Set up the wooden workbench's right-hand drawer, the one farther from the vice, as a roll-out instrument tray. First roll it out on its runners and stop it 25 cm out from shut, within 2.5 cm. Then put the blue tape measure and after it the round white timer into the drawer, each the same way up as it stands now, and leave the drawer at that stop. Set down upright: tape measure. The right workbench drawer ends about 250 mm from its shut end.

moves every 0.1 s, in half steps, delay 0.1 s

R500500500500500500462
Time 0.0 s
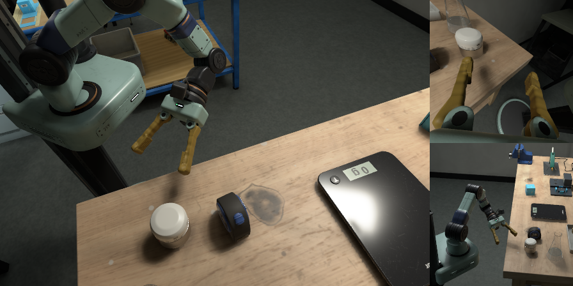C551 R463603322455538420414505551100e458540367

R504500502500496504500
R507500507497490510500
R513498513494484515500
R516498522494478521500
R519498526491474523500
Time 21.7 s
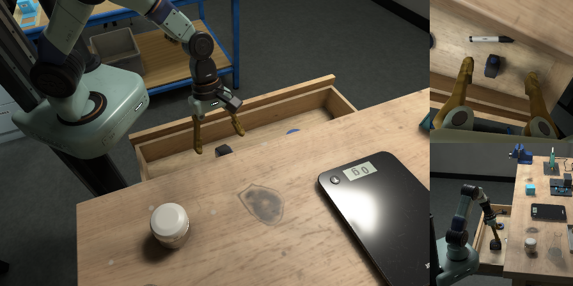C551 R491622348513595471410499456098e446535366

R459424431499502506500
R460434421500500504500
R461444413
R459450409
R460454405498498500500
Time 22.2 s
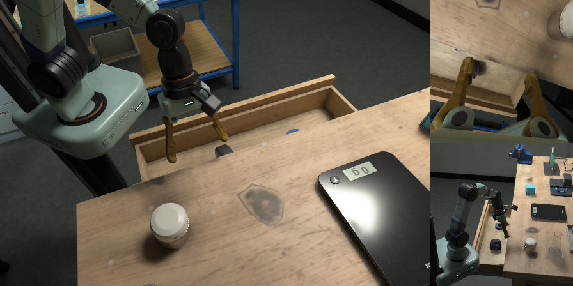C551 R481604329511596473410497456098e431526359

R458456405496498500500
R458458407494498497500
R459462411492496495500
R468474424494496495500
R476484443494498497500
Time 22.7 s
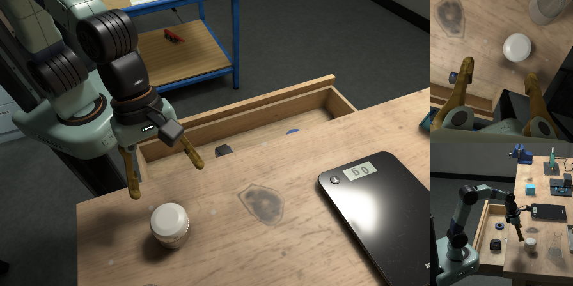C551 R470594305515595471412500453098e424525354

R487494468
R495498487496500500500
R500500498498500500500
hold
hold
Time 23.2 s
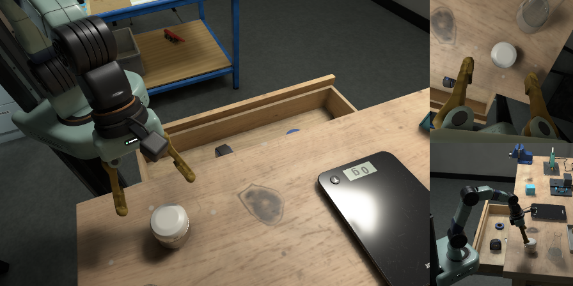C551 R468592300516594470412500453098e423525352

R501518490
R504540482
R507560477
R511568475
R510562477
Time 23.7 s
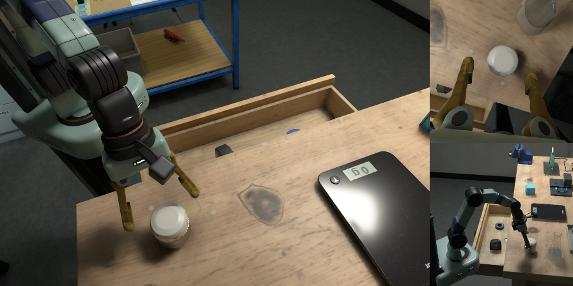C551 R469602296516594470412500453098e426527349

R508550483
R505538487
R505530490
R503518494
hold
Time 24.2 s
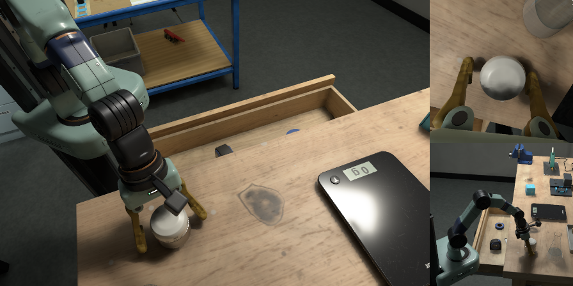C551 R471613292516594470412500453098e432531342

hold
R500498500500500500460
R500500500500500500460
R500500500500500500460
hold
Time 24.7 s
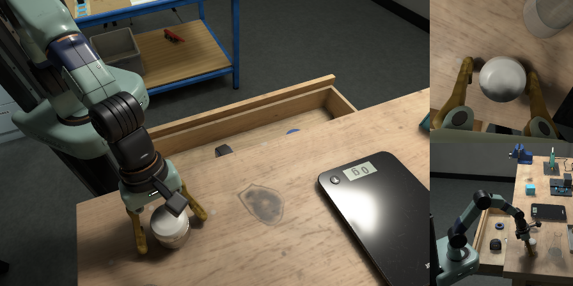C551 R471614292516594470412500453098e432532342

hold
R500500500500500500460
R500500500500500500460
R500500500500500500490
R500496500500500500490
R500480500500500500490
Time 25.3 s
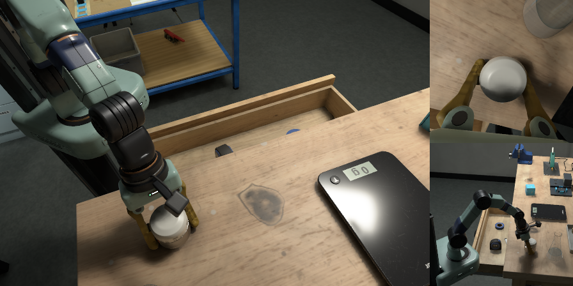C551 R471614292516594470412500453061e432532342

R500460500
R500448500
R500446500
R500466500
R500488500
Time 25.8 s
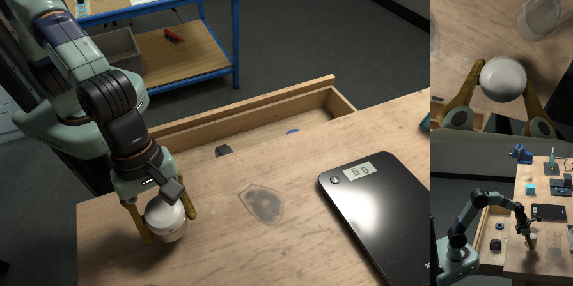C551 R471604292516594470412500453061e430529345

hold
hold
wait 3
R514498520500494500500
R530498541500486500500
R548500563500478500500
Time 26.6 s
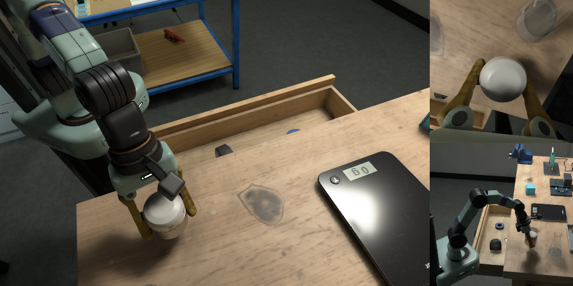C551 R472602293516594470413500451061e429529345

R560500581502474498500
R567498590502470498500
R569500592502470498500
R569500592502470498500
R569500592502468498500
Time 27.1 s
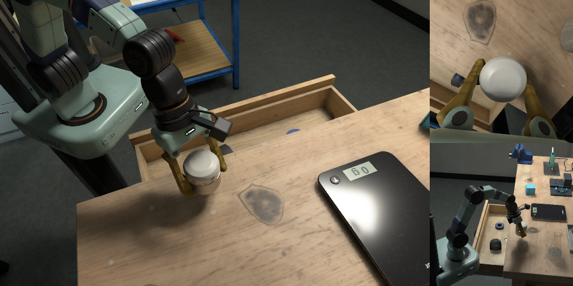C551 R487602314523594474426499433061e433528352

R569500592502468498500
R569498592502470498500
R569498592502470498500
R569500592502468498500
R569500592502468500500
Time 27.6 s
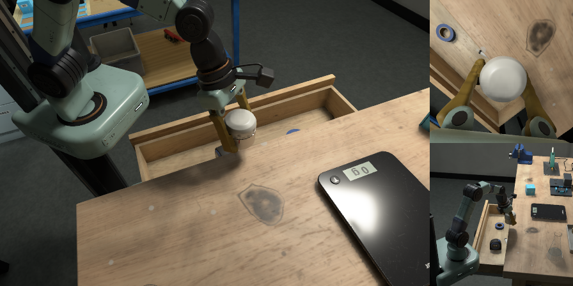C551 R507602340529594481449499414061e443532360

R569500592502470498500
R569504592502470498500
R565512587502470498500
R553542572502474498500
R539574552502482498500
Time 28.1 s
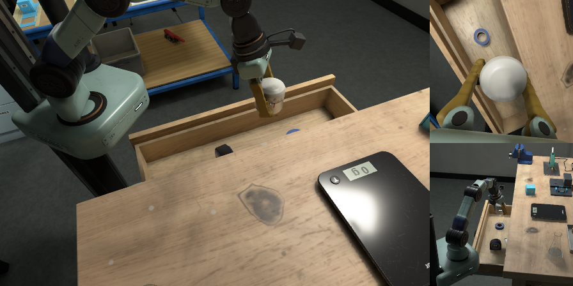C551 R523604362532594489472499404061e453542366

R521596526502490498500
R507606509
R500610500
R498608500
R498602500
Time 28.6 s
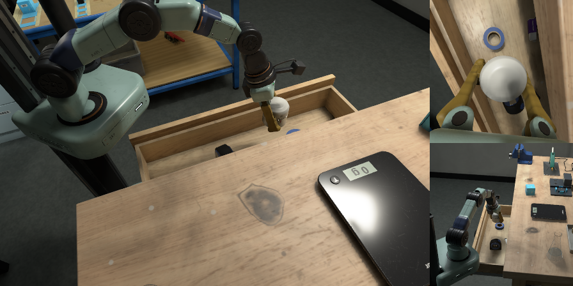C551 R528629369533594493480500402061e461555369

R500590500
R498568498
R498548498
R498534500
R500526500
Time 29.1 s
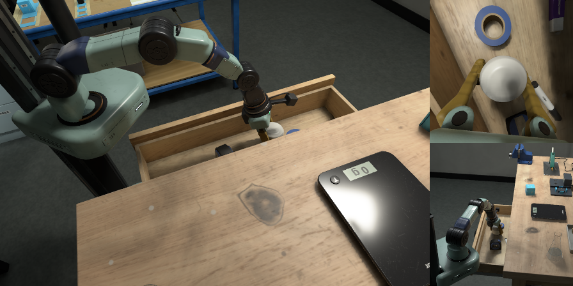C551 R528651369533594493480500402061e465569369

R498514500
hold
hold
hold
R500502500500500500527
hold
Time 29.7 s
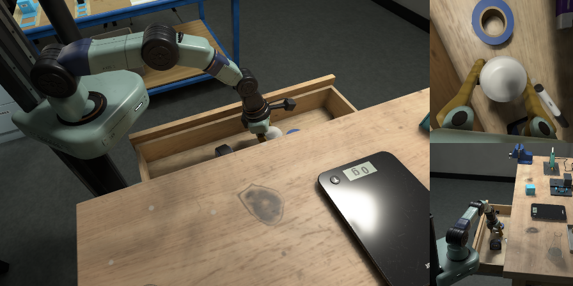C551 R528653369534594493480500402061e466570369

hold
hold
hold
hold
R500488498
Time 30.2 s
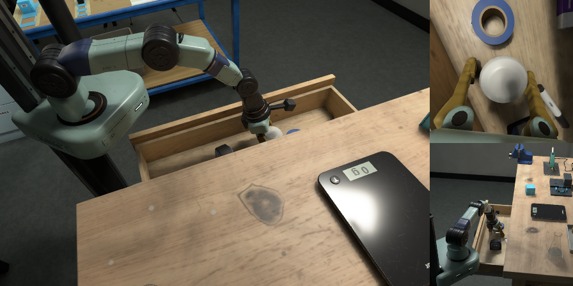C551 R528654369534594493480500402088e466570369

R500466498
R500438500
R500414500
R498400500
R498394500
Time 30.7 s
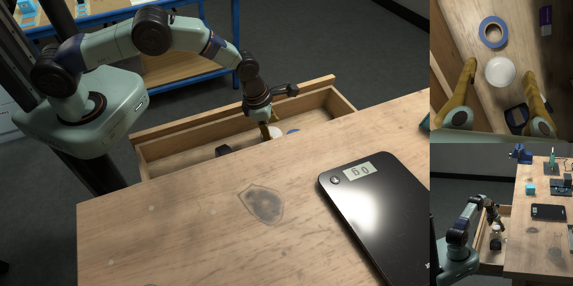C551 R528639369534594493480500402088e464561369

R500394500
R500396500
R500410500
R500430500
R500456500
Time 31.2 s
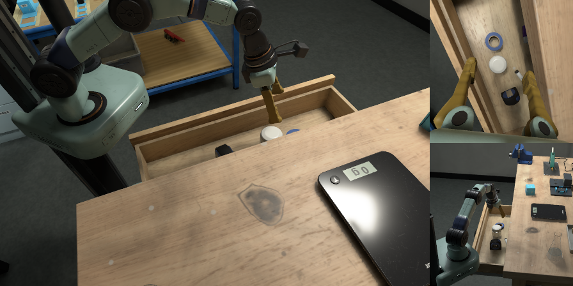C551 R528613369534594493480500402088e458549369

R500480500
hold
hold
hold
hold
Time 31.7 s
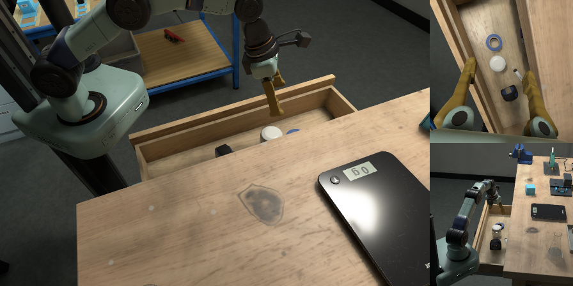C551 R528609369534594493480500402088e458548368

hold
hold
hold
hold
hold
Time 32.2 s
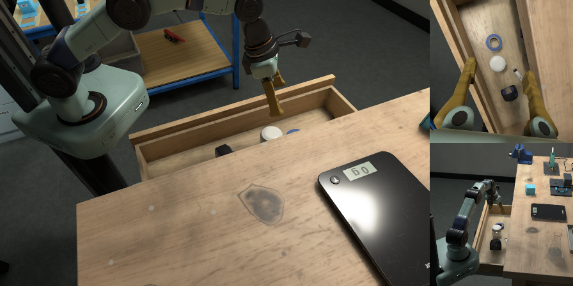C551 R528609369534594493480500402088e458548369

done
